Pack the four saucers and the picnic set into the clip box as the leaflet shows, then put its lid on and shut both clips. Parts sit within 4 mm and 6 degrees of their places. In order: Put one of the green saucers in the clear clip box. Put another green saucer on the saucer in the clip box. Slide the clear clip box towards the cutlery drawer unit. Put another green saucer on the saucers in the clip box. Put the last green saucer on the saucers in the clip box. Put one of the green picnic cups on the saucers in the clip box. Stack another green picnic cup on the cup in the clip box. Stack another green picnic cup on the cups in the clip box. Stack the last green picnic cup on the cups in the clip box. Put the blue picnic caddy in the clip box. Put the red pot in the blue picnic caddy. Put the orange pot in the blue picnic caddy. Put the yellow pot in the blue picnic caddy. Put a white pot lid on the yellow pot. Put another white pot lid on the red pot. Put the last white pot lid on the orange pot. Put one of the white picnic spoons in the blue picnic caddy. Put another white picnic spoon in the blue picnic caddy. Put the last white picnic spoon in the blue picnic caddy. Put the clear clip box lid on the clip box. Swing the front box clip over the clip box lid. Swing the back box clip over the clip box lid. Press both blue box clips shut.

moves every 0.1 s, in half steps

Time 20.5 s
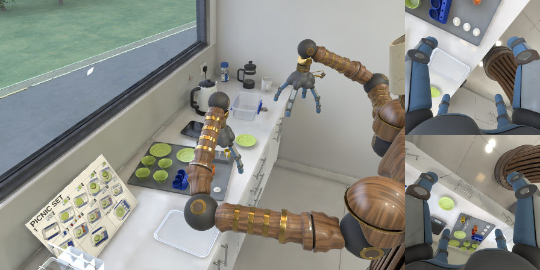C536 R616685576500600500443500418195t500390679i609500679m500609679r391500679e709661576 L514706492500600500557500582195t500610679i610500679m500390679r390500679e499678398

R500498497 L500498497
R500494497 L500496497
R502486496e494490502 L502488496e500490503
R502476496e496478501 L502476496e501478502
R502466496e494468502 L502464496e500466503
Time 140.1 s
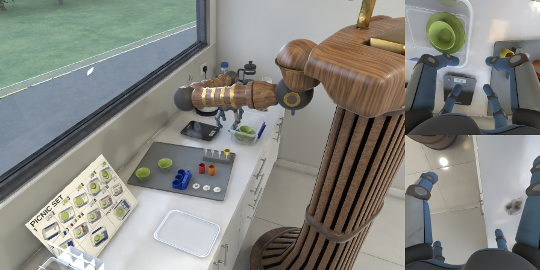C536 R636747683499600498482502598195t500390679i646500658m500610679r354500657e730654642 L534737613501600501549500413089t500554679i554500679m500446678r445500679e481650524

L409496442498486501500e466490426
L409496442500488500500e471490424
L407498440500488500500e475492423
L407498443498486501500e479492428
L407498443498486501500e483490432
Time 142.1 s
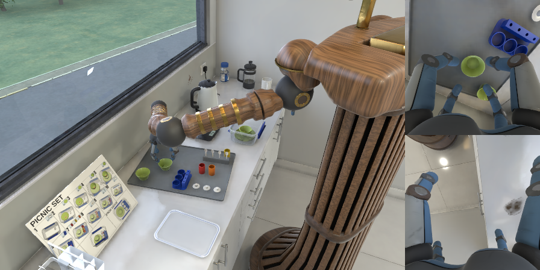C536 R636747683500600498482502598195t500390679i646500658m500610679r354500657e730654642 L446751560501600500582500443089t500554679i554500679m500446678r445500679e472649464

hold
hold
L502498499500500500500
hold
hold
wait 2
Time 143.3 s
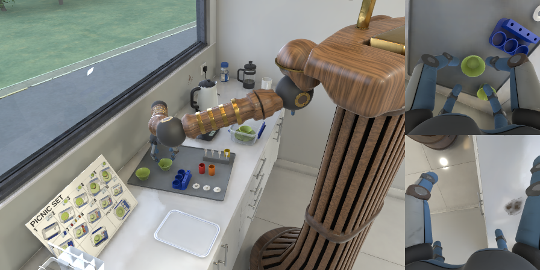C536 R636747683500600498482502598195t500390679i646500658m500610679r354500657e730654642 L446751561500600500582500443089t500554679i554500679m500446678r445500679e472650464

L502522496
L500530497t500503500i503500500
L500534500
L502538499
L502538499e503518516
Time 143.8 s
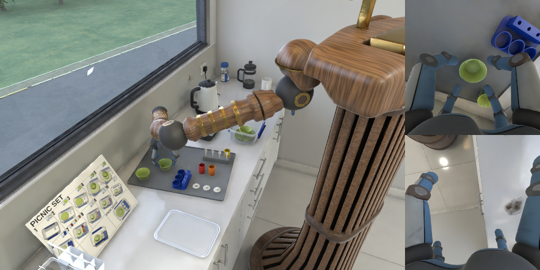C536 R636747683500600498482502598195t500390679i646500658m500610679r354500657e730654642 L446760560500600500582500443095t500558679i558500679m500443679r442500679e474655465

L502530499
L500520497
hold
L503502497
hold
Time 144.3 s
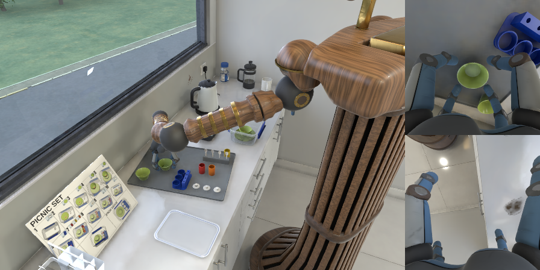C536 R636747683500600498482502598195t500390679i646500658m500610679r354500657e730654642 L446765560500600500582500443095t500558679i558500679m500443679r442500679e474657466

hold
Lt500497500i497500500m500504500r504500500
Lt500491500i491500500m500509500r509500500
Lt500499500i498500500m500502500r502500500
Lt500495499i493500499m500507498r507500498
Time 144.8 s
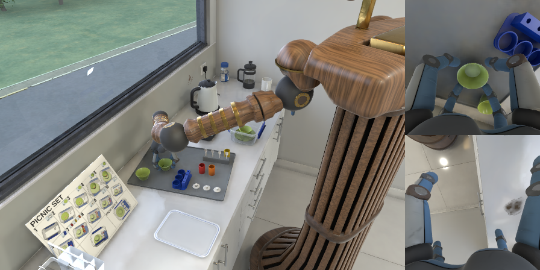C536 R636747683500600498482502598195t500390679i646500658m500610679r354500657e730654642 L446765560500600500582500443085t500553679i553500679m500448679r447500679e474657466

Lt500497500i498500500m500503500r503500500
Lt500495500i495500500m500505500r505500500
Lt500496500i496500500r504500500
Lt500498499i497500499m500503499
Lt500495498i492500497m500508497r508500497
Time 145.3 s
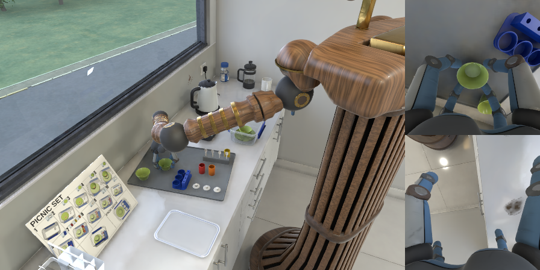C536 R636747683500600498482502598195t500390679i646500658m500610679r354500657e730654642 L446765560500600500582500443074t500547678i547500678m500453679r453500679e474657466

Lt500492497i488500496m500513495r513500496
Li488500497m500513496
Lm500511497
Li490500497
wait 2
L502478499
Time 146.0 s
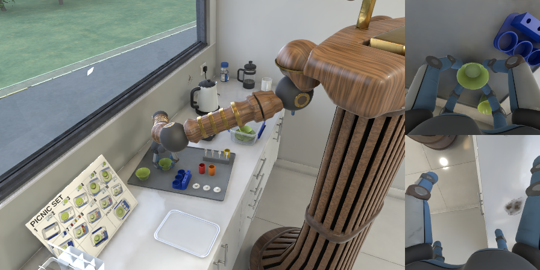C536 R636747683500600498482502598195t500390679i646500658m500610679r354500657e730654642 L446765560500600500582500443070t500546678i545500678m500456677r455500678e474657466

L502456499
L503438500e490468498
L508428503e489460499
L522416513500502500500e487456503
L538410522499506498500e488460511
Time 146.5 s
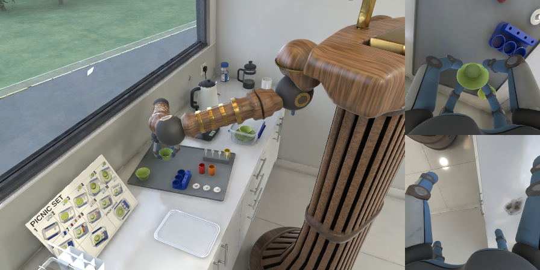C536 R636747682500600498482502598195t500390679i646500658m500610679r354500657e730654642 L449746562499600500582501442070t500546678i545500678m500456677r455500678e472648464

L561424537499510498500e489466523
L579444548500512500500e491476538
L590466551500514500500e493488546
L593478554499514498500e495498555
L594490553499514498500e498506561
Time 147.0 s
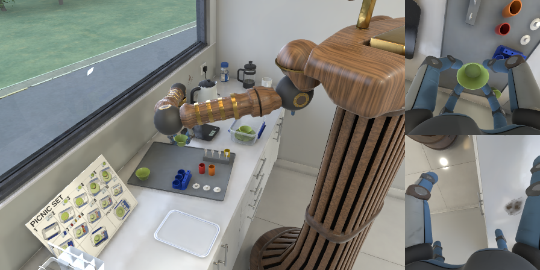C536 R636747683500600498482502598195t500390679i646500658m500610679r354500657e730654642 L471735576499600500574501433070t500546678i545500677m500456677r455500678e470642472

L597494553500514497500e500508564
L597498553502514499500e503510567
L596498554502514499500e505510573
L596498554500514500500e509512580
L596498554500514500500e512512580
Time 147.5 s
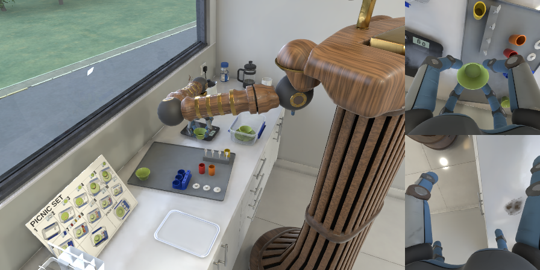C536 R636747683500600498482502598195t500390679i646500658m500610679r354500657e730654642 L497735591499600500565500424070t500546678i545500677m500456677r455500678e470644490

L597500553502514499500e516514582
L594498553502514499500e518510580
L592496553502514499500e523508586
L593496554502514499500e527508588
L594498553500514500500e531510587
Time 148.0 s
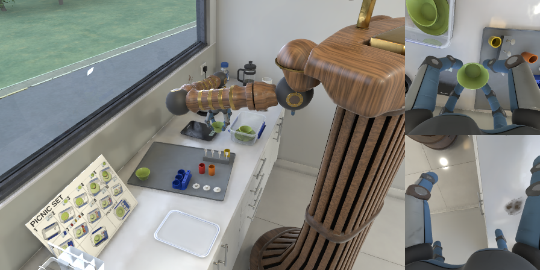C536 R636747683500600498482502598195t500390679i646500658m500610679r354500657e730654642 L523734607500600500554500416070t500546678i545500677m500456677r455500678e475646512

L593500551500514500500e537512587
L593500551502514499500e540508585
L593500551502514499500e546510585
L593500551502514499500e550510584
L593504551502514499500e554508583
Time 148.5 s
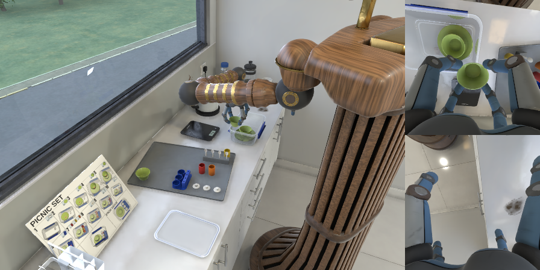C536 R636747683500600498482502598195t500390679i646500658m500610679r354500657e730654642 L548735622500600499543500410070t500546677i545500677m500456677r455500678e487648535

L586506547502514499500e555510574
L575506540503512500500e551508564
L551504527503508500500
L529502515
L512502505502502499500
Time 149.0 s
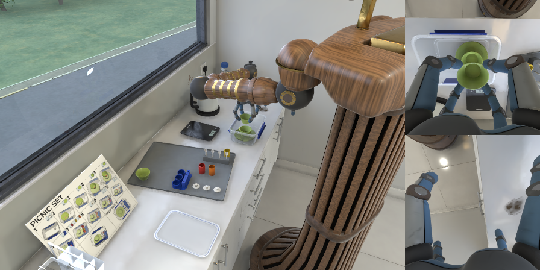C536 R636747683500600498482502598195t500390679i646500658m500610679r354500657e730654642 L564737630500600500535500406070t500546677i545500677m500456677r455500678e498649550

hold
hold
L500498497
hold
hold
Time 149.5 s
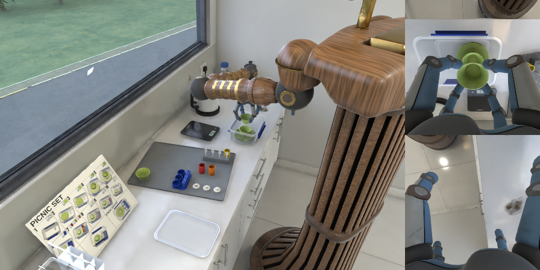C536 R636747683500600498482502598195t500390679i646500658m500610679r354500657e730654642 L564737631500600500535500406070t500546677i545500677m500456677r455500678e499650550

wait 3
L496496495
hold
L499498496
hold
hold
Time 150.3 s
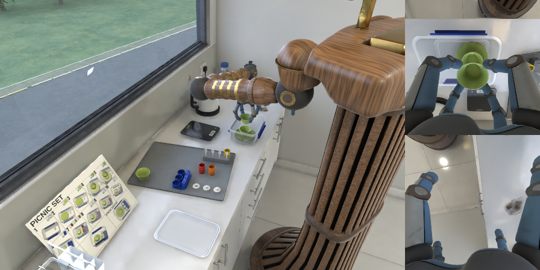C536 R636747683500600498482502598195t500390679i646500658m500610679r354500657e730654642 L563737630500600500535500406070t500546677i545500677m500456677r455500678e498650550

hold
L502516499
L500534500
L502554499e517526507
L502566499501500502500e518530505
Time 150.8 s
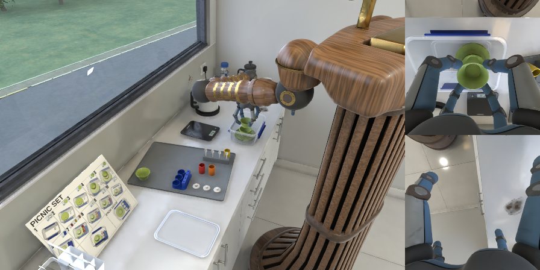C536 R636747683500600498482502598195t500390679i646500658m500610679r354500657e730654642 L564746631500600500535500406070t500546677i545500677m500456677r455500678e500653550

L500562497e517530504
L500546497
L500532497
L500520497
L500508497
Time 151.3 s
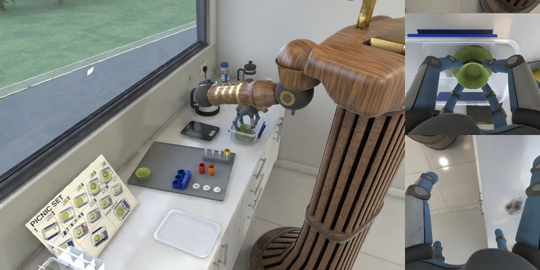C536 R636747683500600498482502598195t500390679i646500658m500610679r354500657e730654642 L564756631499600500535500406070t500546677i545500677m500456677r455500678e503659550

hold
Lt500493498i490500497m500509498r510498497
hold
L500498497500500500500
Lm500510497
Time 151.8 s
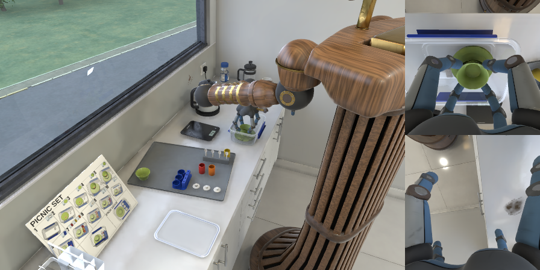C536 R636747683500600498482502598195t500390679i646500658m500610679r354500657e730654642 L564756631499600500535500406070t500545677i545500677m500455678r455500677e503659551

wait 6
Lt500494498
Lt500497499i495500499m500505499r505500499
Lt500501500i500500501m500500501r500500501
Li501500500m500499500r499500500
Lt500502500i501500500m500499500r498500500
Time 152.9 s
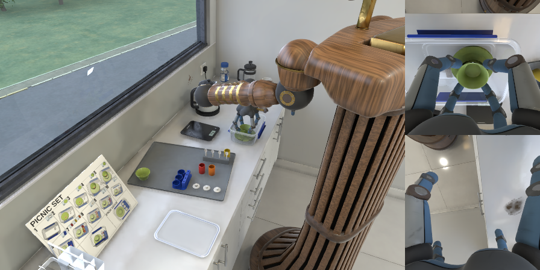C536 R636747683500600498482502598195t500390679i646500658m500610679r354500657e730654642 L564756631499600500535500406073t500546678i546500678m500454679r454500678e503659551

Lt500502500i502500499m500498499r498500499
Lt500503500i503500500m500497500r497500500
Lt500506500i506500500m500493500r494500500
Lt500506501i506500501r494500501
Lm500495500
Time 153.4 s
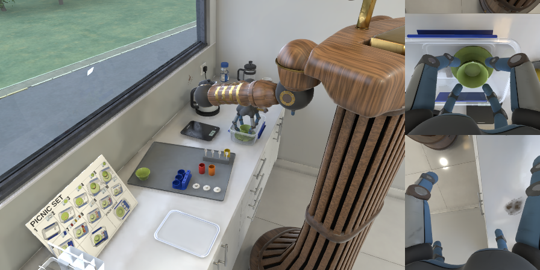C536 R636747683500600498482502598195t500390679i646500658m500610679r354500657e730654642 L564756631499600500535500406086t500553678i552500678m500447679r447500678e503659550

Li503500501
L499488498
L497472497r499500500
L497452497
L499434496e489470502
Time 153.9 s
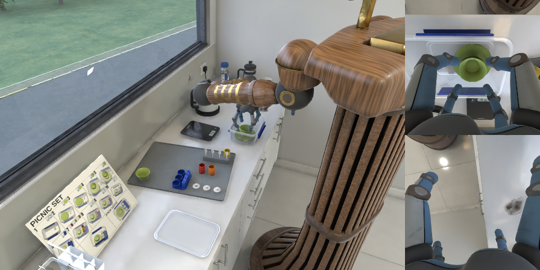C536 R636747683500600498482502598195t500390679i646500658m500610679r354500657e730654642 L564749631499600500535501406089t500554679i554500679m500446679r446500679e501657550

L480434483500498500500e474464488
L447452464499492498500e456472462
L421476450499488498500
L410494443499486498500
L409504442500486500500e452502425
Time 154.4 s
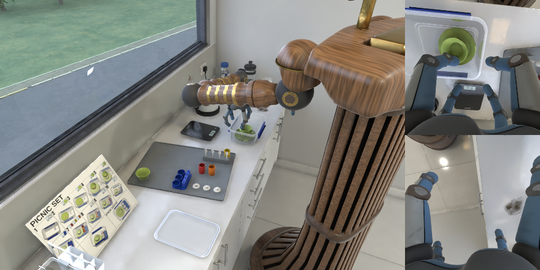C536 R636747683499600498482502598195t500390679i646500658m500610679r354500657e730654642 L546741620500600501544501410089t500554679i554500679m500446679r446500679e489652537

L410508440500486500500e457498426
L412508442500486500500e461498425
L410506443498486501500e464498425
L410504443498486501500e469500426
L412506442499486498500e472498423
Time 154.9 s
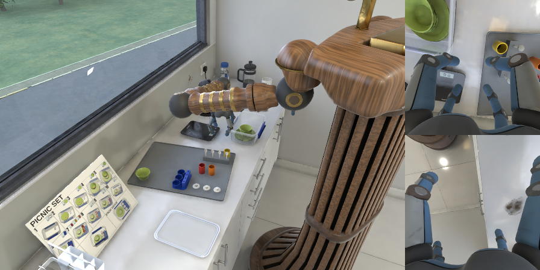C536 R636747683499600498482502598195t500390679i646500658m500610679r354500657e730654642 L524743607499600501554501416089t500554679i554500679m500446679r446500679e478651515

L412508442499486498500e475492426
L410508443498486501500
L410506443498486501500
L410504443500486500500e486496430
L412506442500486500500e489492433
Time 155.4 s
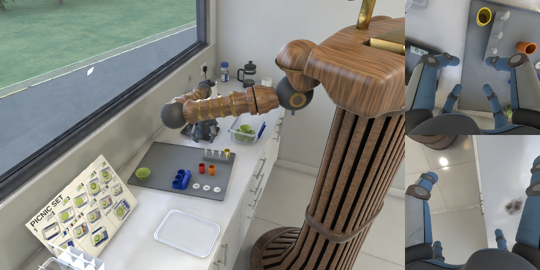C536 R636747683499600498482502598195t500390679i646500658m500610679r354500657e730654642 L497745590500600500566500425089t500554679i554500679m500446679r446500679e472650493

L412506442500486500500e493494437
L410506443500486500500e495496440
L410506443500486500500e496496445
L412506442498486501500e498494449
L412506442500486503500e500498452
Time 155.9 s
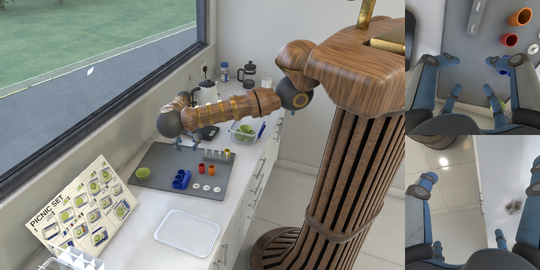C536 R636747683500600498482502598195t500390679i646500658m500610679r354500657e730654642 L473747575500600500575500434089t500554679i554500679m500446679r446500679e471648475

L413506443501486502500e501496456
L413506443500486500500
L413506443500486500500
L413508443498486501500
L413508443498486501500e503498479
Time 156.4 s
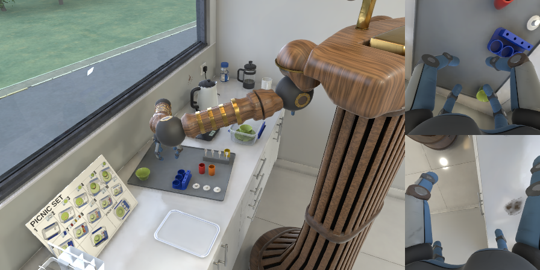C536 R636747682500600498482502598195t500390679i646500658m500610679r354500657e730654642 L449749560501600500583500444089t500554679i554500679m500446679r446500679e472648463

L413506443501486502500e501494480
L411506445501486502500
L413506443498486501500
L418506447498488501500e502504499
L425504454500488503500e500500503
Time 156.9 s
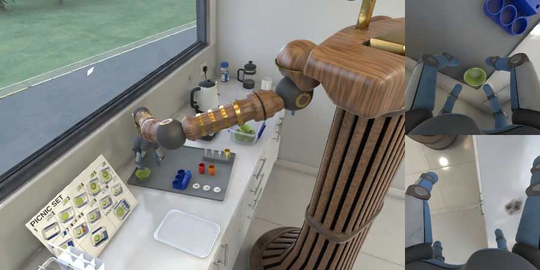C536 R636747682500600498482502598195t500390679i646500658m500610679r354500657e730654642 L425752545501600500589499455089t500554679i554500679m500446679r446500679e473648458

L443500465500492503500e500500506
L466498477501494502500e498502507
L484498488
hold
L502498499498500501500
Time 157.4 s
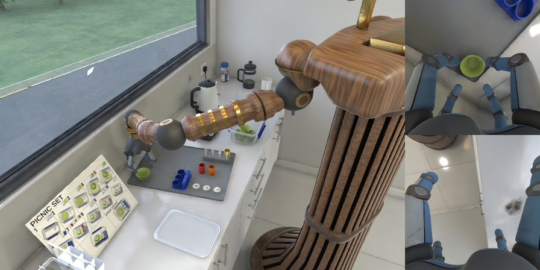C536 R636747682500600498482502598195t500390679i646500658m500610679r354500657e730654642 L418752541500600501591500459089t500554679i554500679m500446679r446500679e473648458

L502498499
hold
hold
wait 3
L506496500
hold
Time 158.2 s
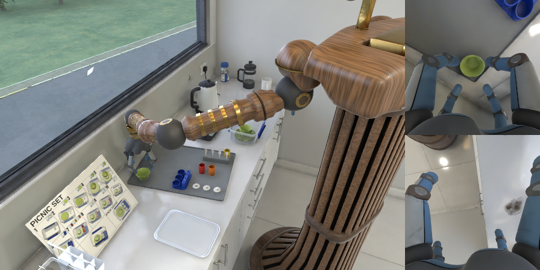C536 R636747682500600498482502598195t500390679i646500658m500610679r354500657e730654642 L418752541500600500591500459089t500554679i554500679m500446679r446500679e473648458

hold
L502500499t500501500i501500500m500499500r499500500
L502510499t500504500i504500500m500496500r497500500
L502520499
L502528499t500502500
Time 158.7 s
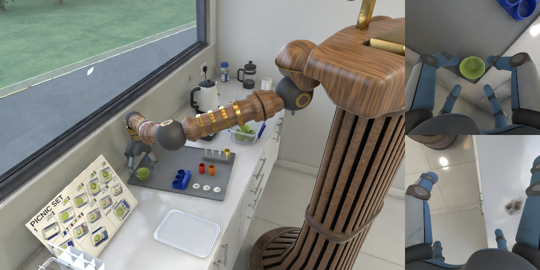C536 R636747682500600498482502598195t500390679i646500658m500610679r354500657e730654642 L418755541500600500591500459096t500558679i557500679m500443679r443500679e473649459

L502532499m500499500
L504536499
L503536497
L502530499
L502520499e500508516
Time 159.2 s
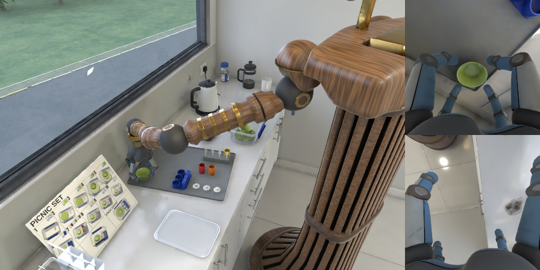C536 R636747682500600498482502598195t500390679i646500658m500610679r354500657e730654642 L418764541500600500591500459096t500558679i558500679m500442679r443500679e474655461

L502508499
hold
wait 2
Lt500495500i494500500m500505500r505500500
Lt500489500i488500500m500511500r511500500
Lt500496500i497500499m500503500r503500500
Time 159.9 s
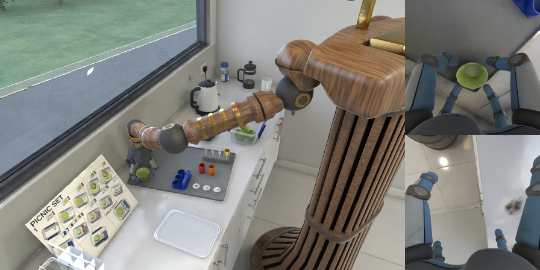C536 R636747682500600498482502598195t500390679i646500658m500610679r354500657e730654642 L418765541500600500591500459087t500553679i553500679m500446679r447500679e474655461

Lt500497499i494500498m500506499r506500499
Lt500498500i497500500m500502500r502500500
Lt500496500m500504500r504500500
Lt500497501i497500501m500503501r503500501
Lt500499499i498500499m500503499r503500499
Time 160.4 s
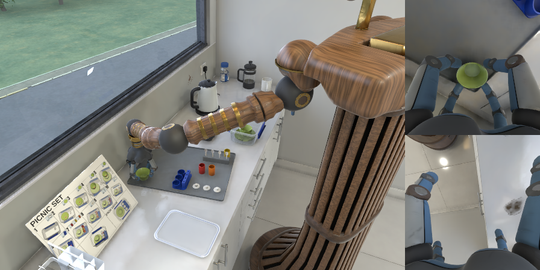C536 R636747682500600498482502598195t500390679i646500658m500610679r354500657e730654642 L418765541500600500591500459076t500547679i547500679m500452679r452500679e474655461

Lt500496498i492500497m500508497r508500497
Lt500493497i487500495m500513495r513500495
Lt500493498m500513496r513500496
Lm500511497
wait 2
L503478500
